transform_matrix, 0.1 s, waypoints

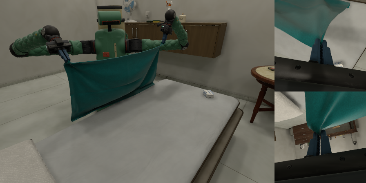R 849 -132 426, 64 54 -55, -65 76 0, 5. L 328 474 425, 23 -25 -94, -63 70 -34, 3. Camera 1639 199 614, -90 3 -44, 4 100 -2
right matrix: -0.422 -0.647 0.635 0.849 -0.358 0.763 0.539 -0.132 -0.833 0.000 -0.553 0.426; gripper: 0.005
left matrix: -0.743 -0.629 0.226 0.328 -0.669 0.699 -0.252 0.474 0.000 -0.339 -0.941 0.425; gripper: 0.003

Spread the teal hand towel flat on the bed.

right matrix: -0.392 -0.671 0.630 0.879 -0.358 0.742 0.567 -0.104 -0.847 -0.003 -0.531 0.401; gripper: 0.000
left matrix: -0.703 -0.677 0.216 0.361 -0.711 0.671 -0.211 0.503 -0.002 -0.302 -0.953 0.399; gripper: 0.001
